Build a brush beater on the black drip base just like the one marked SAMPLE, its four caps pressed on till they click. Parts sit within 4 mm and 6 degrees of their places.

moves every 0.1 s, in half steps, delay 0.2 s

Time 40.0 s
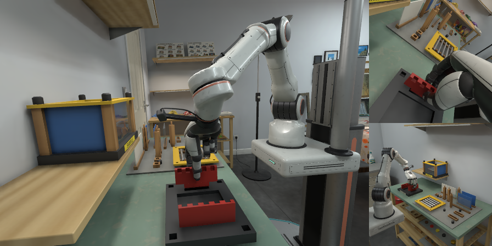C511 R501573390502600497495503600008t521553676i533582678m508582678r486561580l469560572e579463424

R502504502
R502500502
R502498504
R502500504
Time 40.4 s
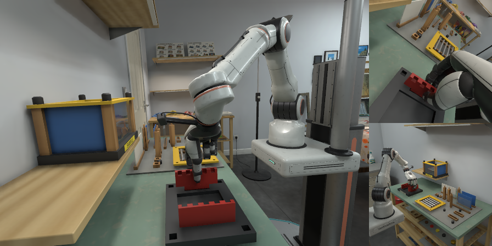C511 R501574390502600498494502600008t521553676i533582678m508582678r486561580l469560572e578464423

R502500502
R502502502
R502504502
R502506502
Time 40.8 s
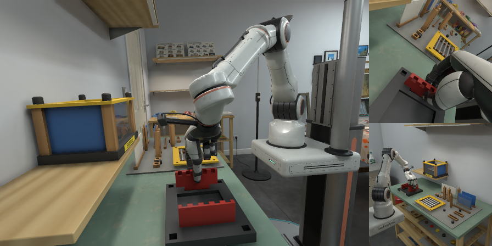C511 R501575390502600498494502600008t521553676i533582678m508582678r486561580l469560572e578464423

R500506502
R500504502
R502504502
R502506502
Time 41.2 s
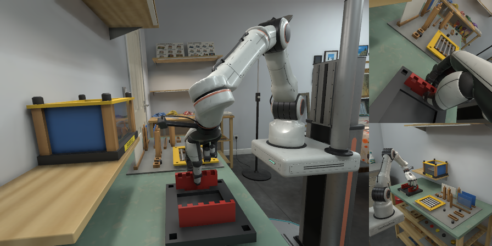C511 R501577390502600498494502600008t521553676i533582678m508582678r486561580l469560572e578464423

R502506502
R502504502
hold
R502500502
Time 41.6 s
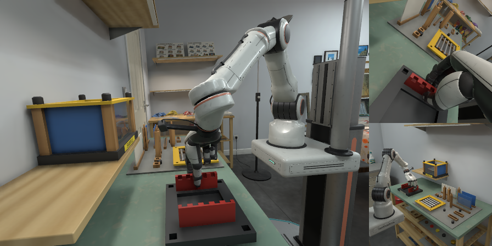C511 R501578390502600498494502600008t521553676i533582678m508582678r486561580l469560572e577465422

R502502502
hold
R502498502
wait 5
Rt502520493i498489496m500488495
Rt501509498i499495499m500495498
Rt500499500i500501500m499500500
Ri500501500m499501500
Rt500499500i500502500m500502500
Rt500499500i500502500m500502500
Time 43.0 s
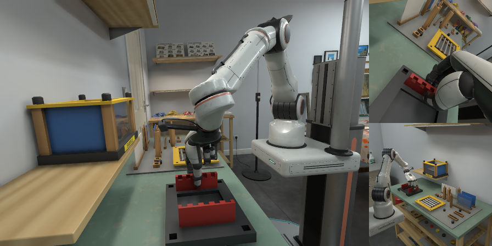C511 R501578390502600498494502600011t521551677i533583678m508583679r486561580l469560572e578465422

Rt500495500i500504500m500505500r500500501l500500501
Rt500488499i500510500m500509499r500497504l500499502
Rt500489500m501509499r500497509l501497507
Ri500505500r500499506l501498505
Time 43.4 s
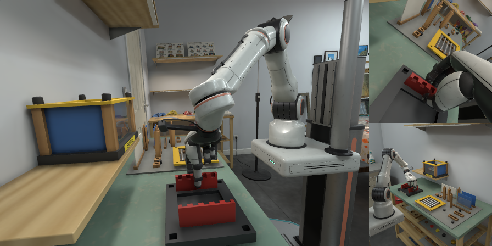C511 R501578390502600498494502600023t521545677i533589678m508589678r486560581l469559573e577465422

Rt500498500r500499503l501498507
Rr500500503l501499506
Rr500501504l501498504
Rr500500503l500500502
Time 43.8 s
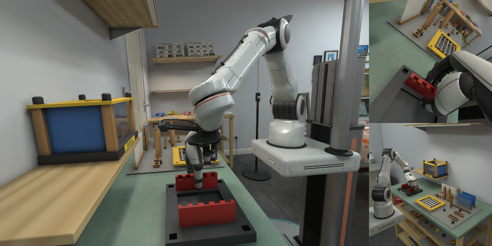C511 R501578390502600498494502600035t521538676i534594678m509595678r486557588l470556582e577465422

Rr500500503l500500501
hold
Rr500499502
hold
R502482504
R502464504
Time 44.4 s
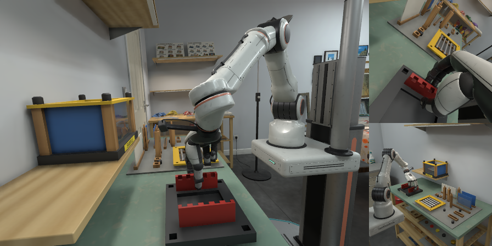C511 R501578390502600498494502600035t521538676i534594678m509595678r486557594l470556584e577465422

R500452504
R500452504
R500452504
R502454504
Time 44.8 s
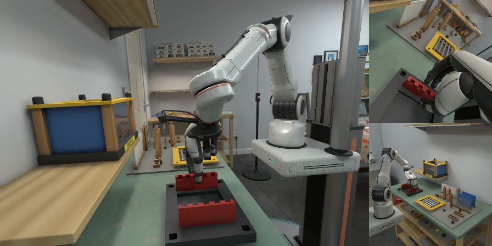C511 R501572390502600498494502600035t521538676i534594678m509595678r486557594l470556584e579463424

R502468504
hold
hold
hold
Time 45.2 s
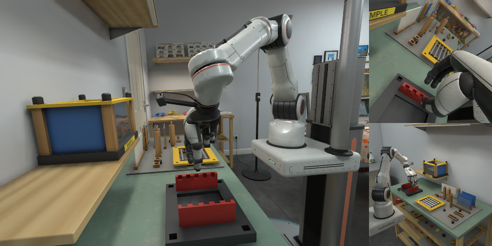C511 R501563390502600498494502600035t521538676i534594678m509595678r486557594l470556584e581460426

hold
R501492512498496500500t500504500i500496500m500496500
R502486522498488500500t500509500i500490500m500490500
R503480534500480502500t500511500i500489500m500488500
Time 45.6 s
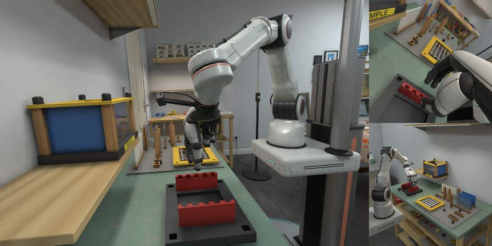C511 R501563391502600498494502600034t521539676i534594678m509595678r486557594l470556584e582460427

R503476544500476502500t500502499i500499499m500499499
R502472554500472500500t501510497i499495498m499496498r500501497l500500498
R502470560500468500500t500502500i500498500m500498500r499500500l500500501
R504472560500468500500t500500501i500498501m500497501r500500501l500500501
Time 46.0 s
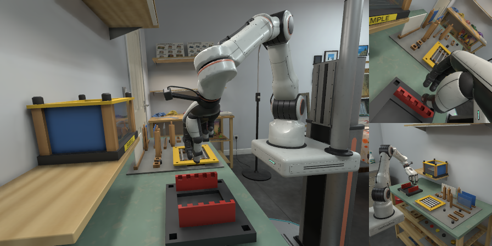C511 R501560396501600498481503598015t521548676i534585678m509585678r486557594l470556584e586455433

R504474560500468500500t499498502i501500501m500499501
R502476560500468502500t500505499i500497499m500497499r500500499l501500499
R503478562500468502500t500501500i500499500m500499500r499500500l501500500
R503480564502468502500t500504499i499498499m500498499r500500499l501500500
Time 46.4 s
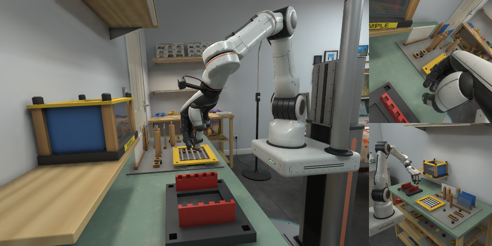C511 R501554408503600497457504590012t521549676i534583678m509583678r486557594l469555585e597447445

R503482564502468502500t501508498i499496499m500496499r500501496l500501497
R503482564500468502500t500498501i500501501m500501501r500500501l500500501
R503482564500468502500l500500501
R503482566502468502500m500503501
